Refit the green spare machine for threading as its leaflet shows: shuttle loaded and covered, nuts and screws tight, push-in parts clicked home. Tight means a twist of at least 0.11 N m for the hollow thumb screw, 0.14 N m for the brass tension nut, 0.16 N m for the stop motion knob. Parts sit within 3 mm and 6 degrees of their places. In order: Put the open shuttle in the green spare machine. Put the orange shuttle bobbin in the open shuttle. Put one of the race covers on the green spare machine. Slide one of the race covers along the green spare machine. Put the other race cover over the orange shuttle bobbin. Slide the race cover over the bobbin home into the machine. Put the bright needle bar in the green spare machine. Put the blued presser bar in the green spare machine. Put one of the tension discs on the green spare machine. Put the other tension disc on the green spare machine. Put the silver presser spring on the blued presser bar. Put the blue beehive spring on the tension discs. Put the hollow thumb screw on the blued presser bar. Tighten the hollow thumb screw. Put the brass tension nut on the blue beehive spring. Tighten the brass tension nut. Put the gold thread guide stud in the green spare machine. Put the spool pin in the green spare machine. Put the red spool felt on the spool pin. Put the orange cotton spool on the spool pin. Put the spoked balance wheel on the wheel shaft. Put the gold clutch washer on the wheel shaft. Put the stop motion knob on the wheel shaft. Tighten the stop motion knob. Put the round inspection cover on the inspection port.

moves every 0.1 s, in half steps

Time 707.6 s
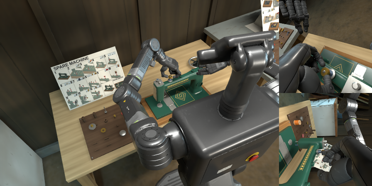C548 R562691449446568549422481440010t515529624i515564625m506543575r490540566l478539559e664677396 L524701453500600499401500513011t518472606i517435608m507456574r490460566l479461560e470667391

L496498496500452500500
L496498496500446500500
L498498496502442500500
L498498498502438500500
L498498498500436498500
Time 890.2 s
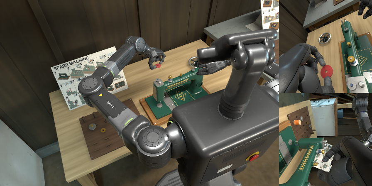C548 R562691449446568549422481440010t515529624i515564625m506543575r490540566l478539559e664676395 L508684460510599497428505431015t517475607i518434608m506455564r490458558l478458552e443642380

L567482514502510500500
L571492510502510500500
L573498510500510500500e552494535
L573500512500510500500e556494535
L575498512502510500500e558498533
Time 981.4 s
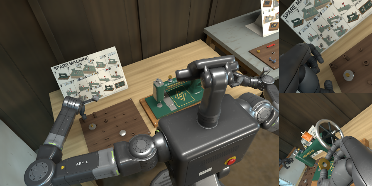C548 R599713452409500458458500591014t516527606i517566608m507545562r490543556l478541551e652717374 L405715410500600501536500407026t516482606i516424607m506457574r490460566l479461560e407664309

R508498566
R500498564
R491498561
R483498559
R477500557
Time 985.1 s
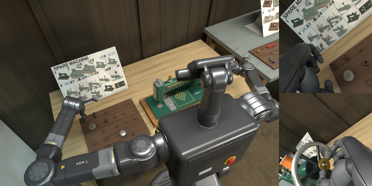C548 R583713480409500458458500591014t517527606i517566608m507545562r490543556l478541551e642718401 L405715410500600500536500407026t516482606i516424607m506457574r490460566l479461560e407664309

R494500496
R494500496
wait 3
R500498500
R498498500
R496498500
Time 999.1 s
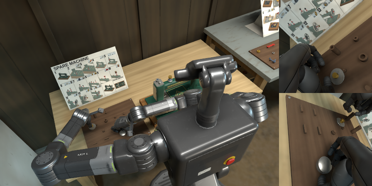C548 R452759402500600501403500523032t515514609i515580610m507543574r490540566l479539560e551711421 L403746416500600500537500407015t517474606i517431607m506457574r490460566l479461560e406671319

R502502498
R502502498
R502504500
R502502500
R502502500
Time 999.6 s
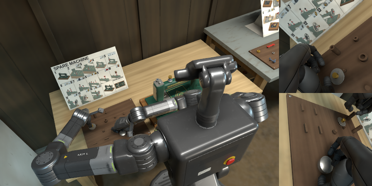C548 R452761402500600501403500523032t515514609i515580610m507543574r490540566l479539560e551712421 L403746416500600500537500407015t517474606i517431607m506457574r490460566l479461560e406671319

hold
R502500500
Ri500499500
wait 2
Rt501504498i501495498
Rt501505498
hold
Rt501505499i501496499
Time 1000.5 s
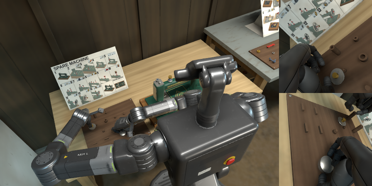C548 R452761402500600500403500523026t516518607i516575608m507543574r490540566l479539560e551712421 L403746416500600500537500407015t517474606i517431607m506457574r490460566l479461560e406671319

Rt501505500i501495500
Ri501495500
Rt500501500i500495500
Rt500498500i500499500
Rt500502499i501496498m500500499r500500498l500501498
Rt500506498i501493497m500500497r500500497l500500497
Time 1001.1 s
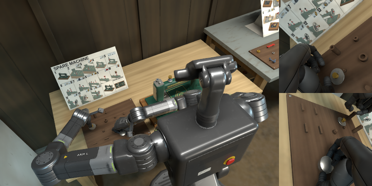C548 R452761402500600501403500523021t517521607i517570608m507543574r490540566l479539560e551712421 L403746416500600500537500407015t517474606i517431607m506457574r490460566l479461560e406671319

Rt500508498i501492497
Rt500509498i501490497m500500497r500500497l501500497
R502494498t501509498m500500497r500500497
R502492498m500500497l501501498
R500490500m500500497r500500497l500500498
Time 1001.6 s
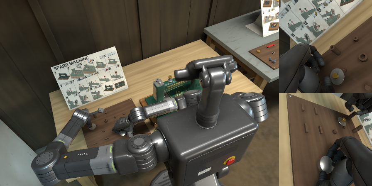C548 R452761402500600501403500523019t517522607i517569608m507543569r490540561l480539555e551712421 L403746416500600500537500407015t517474606i517431607m506457574r490460566l479461560e406671319

R500486500
R502480498m500500497r500501497l500500498
R504476498
R504476498e495482512
R502476500t500509497m500501498r499501498l500501499e491476515
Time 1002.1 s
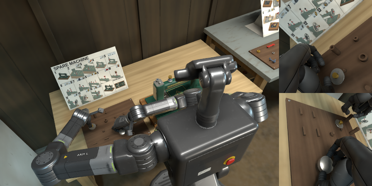C548 R452756402500600500403500523019t517522607i517569608m507543565r490541558l479540553e551710422 L403746416500600500537500407015t517474606i517431607m506457574r490460566l479461560e406671319

R500476500e491474515
R500478500e493478512
R502476500m500501499r500501499l500501499e492482508
R502480500
R502486500
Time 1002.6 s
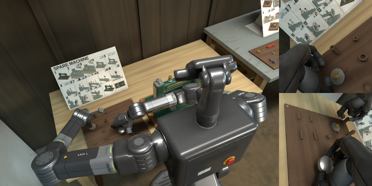C548 R451752402500600501403500523020t517522607i517569608m507545563r490542556l478541551e550705425 L403746416500600500537500407015t517474606i517431607m506457574r490460566l479461560e406671319

hold
hold
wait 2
R514490499496502502500
R526484499492504506500
R542476500490506509500e541500526
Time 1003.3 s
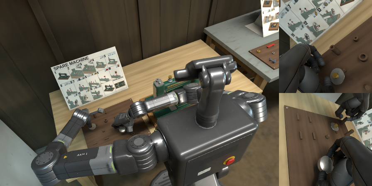C548 R454750402498600498403499524020t517522607i517569608m507545563r490542556l478541551e553706426 L403746416501600500537500407015t517474606i517431607m506457574r490460566l479461560e406671319

R552470499487508511500e554500531
R566462500483510515500
R580458498479512517500
R586456499477512517500
R586458501477512517500
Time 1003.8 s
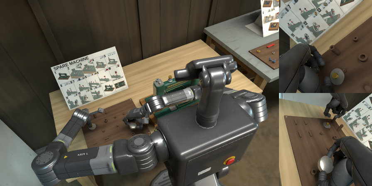C548 R470740401484597483406490534020t517522607i517569608m507545563r490542556l478541551e573709433 L403746416501600500537500407015t517474606i517431607m506457574r490460566l479461560e406671319

R582460503477512517500
R580462506477512517500e604510502
R583464509475512519500e610504496
R587468511475514519500e621502485
R587470513473514522500t499509497
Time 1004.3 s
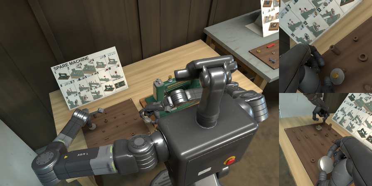C548 R491731403465588467414484547020t517522607i517569608m507545563r490542556l478541551e602712432 L403746416501600500537500407015t517474606i517431607m506457574r490460566l479461560e406671319

R589472515473514522500
R591476517473514522500
R591478517471516522500
R591480519471516524500
R589482521471516524500
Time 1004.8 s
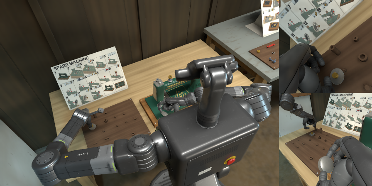C548 R511724406446571455424481562020t516523607i517570608m507545563r490542556l478541551e637705420 L403746416500600500537500407015t517474606i517431607m506457574r490460566l479461560e406671319

R592484525473514524500
R590486525473514522500
R577488522475512519500
R565490518479512517500
R557488521483512515500e529422486
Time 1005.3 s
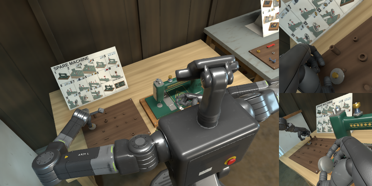C548 R534720412427546449437484576020t516523607i517569608m507545563r490542556l478541551e658680412 L403746416500600500537500407015t517474606i517431607m506457574r490460566l479461560e406671319

R563488521481510515500
R575490518479510517500
R583488521479510517500
R586490525481510517500
R582492528481508515500
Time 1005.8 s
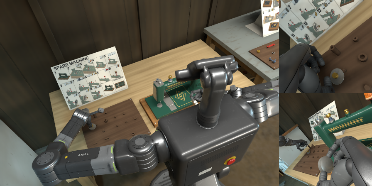C548 R553716418417526451447489584020t516523607i517569608m507545563r490542556l478541551e666666400 L403746416500600500537500407015t517474606i517431607m506457574r490460566l479461560e406671319

R582494530481510515500
R582494534481510515500
R582494538481510517500
R582494540481510515500
R582496540483508515500
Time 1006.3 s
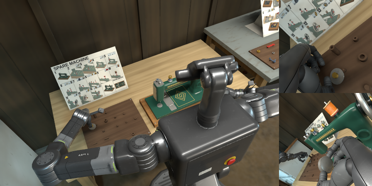C548 R572714426411508455455496589020t516523607i517569608m507545563r490542556l478541551e669660392 L403746416500600500537500407015t517474606i517431607m506457574r490460566l479461560e406671319

R578496542488506509500
R577498548
R573498554
R569498558
R562498567
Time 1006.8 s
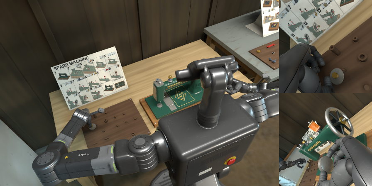C548 R592713438409501458458501591020t516523607i517569608m507545563r490542556l478541551e669659392 L403746416500600500537500407015t517474606i517431607m506457574r490460566l479461560e406671319

R552498573
R535500582
R519500589
R501498594
R487496591
